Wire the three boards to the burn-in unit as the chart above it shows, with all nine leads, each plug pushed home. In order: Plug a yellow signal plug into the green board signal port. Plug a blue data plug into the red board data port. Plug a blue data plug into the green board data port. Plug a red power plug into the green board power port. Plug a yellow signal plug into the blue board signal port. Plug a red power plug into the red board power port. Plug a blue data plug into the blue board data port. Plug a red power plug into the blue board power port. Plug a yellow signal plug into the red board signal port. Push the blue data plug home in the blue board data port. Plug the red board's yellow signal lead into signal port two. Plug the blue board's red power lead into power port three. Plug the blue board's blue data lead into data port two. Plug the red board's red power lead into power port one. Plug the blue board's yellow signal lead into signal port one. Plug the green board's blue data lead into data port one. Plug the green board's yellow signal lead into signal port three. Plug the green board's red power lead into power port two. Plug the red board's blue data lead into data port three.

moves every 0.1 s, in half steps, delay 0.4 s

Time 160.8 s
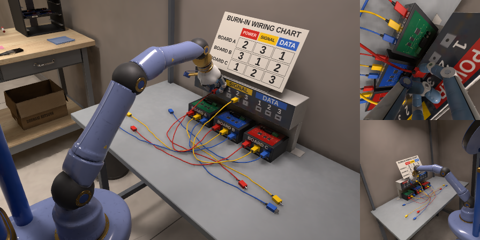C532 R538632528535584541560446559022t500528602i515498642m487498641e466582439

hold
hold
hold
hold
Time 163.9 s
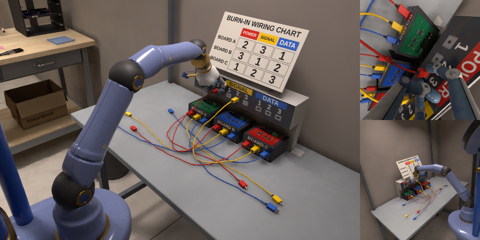C532 R537632526535584541560446559033t500528602i520511646m480512646e464579437

R454452456500480500500
R443458450499470502500
R429472457499464502500
R420488472498462499500
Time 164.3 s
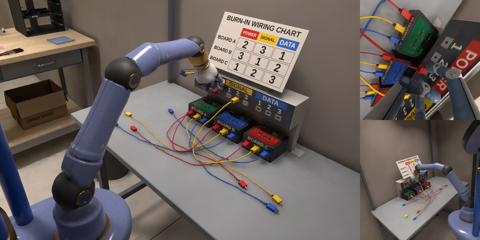C532 R532626522535584542558446560033t500528602i520511646m480512646e460575432

R413504491498462499500
R409516500497462501500
R407520504497464501500
R407520504499464502500
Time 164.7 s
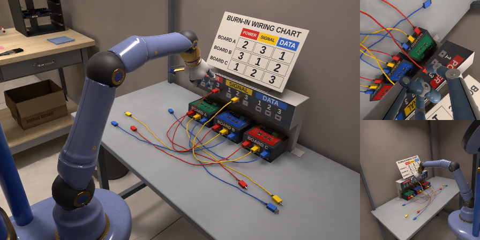C532 R518620514524584549542445572033t500528602i520511646m480512646e452567419

R404520505499462502500
R406520505497462501500
R406520505498462499500
R406520505500464500500
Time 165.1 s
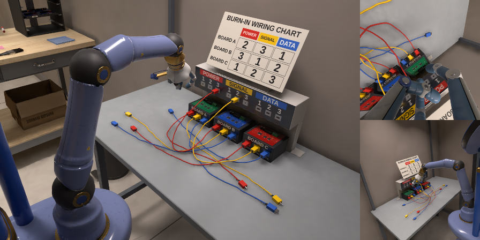C532 R497624514511584553521445581033t500528602i520511646m480512646e446564414

R406520505500464500500
R408520506499464502500
R410522507499462502500
R413528506498462499500
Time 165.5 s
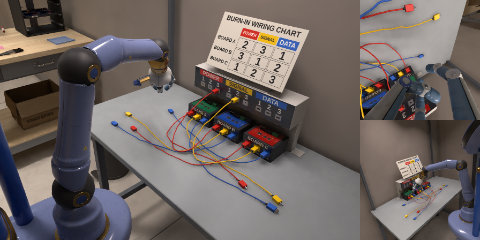C532 R477628515497584554497446584033t500528602i520511646m480512646e441563411

R419540506498464499500
R425550507500464500500
R437564505500464500500
R444572504500464500500
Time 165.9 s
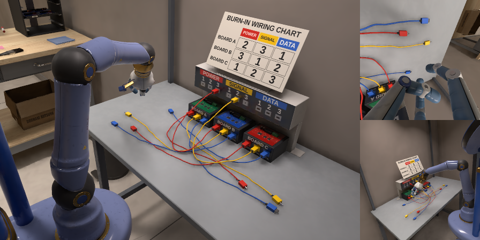C532 R457633517483584551474446580033t500528602i520511646m480512646e439563411

R452572505500466500500
R459566504500470500500
R468550504500478500500
R477536503500484500500
